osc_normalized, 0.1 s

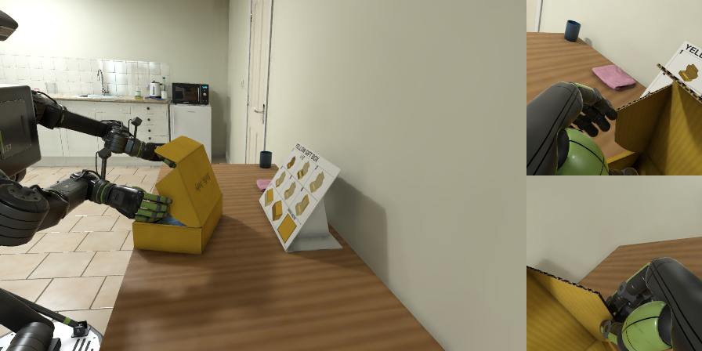R 509 -149 169, 89 29 -36, 36 -92 15, 0, tips 15 40 124, 22 53 126, 4 55 124, -13 61 121, -28 51 109. L 539 143 200, 78 -36 -52, -47 -88 -8, 55, tips 15 -14 125, 20 -87 124, 4 -80 126, -13 -81 122, -27 -82 110. Base. Camera 593 -999 511, 21 93 -29, 98 -20 5

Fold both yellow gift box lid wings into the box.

[0.000, 0.000, 0.000, 0.000, 0.000, 0.000, 1.00, -0.004, 0.007, -0.004, 0.000, 0.000, 0.000, -0.002, 0.006, 0.000, 0.000, 0.000, 0.000, 0.000, 0.000, 0.000, 0.006, 0.003, 0.010, -0.003, 0.009, -0.006, -0.14, 0.000, 0.000, 0.000, 0.005, 0.010, -0.002, 0.000, 0.000, 0.000, 0.000, 0.000, 0.000, 0.000, 0.000, 0.000, 0.000, 0.000, 0.000]
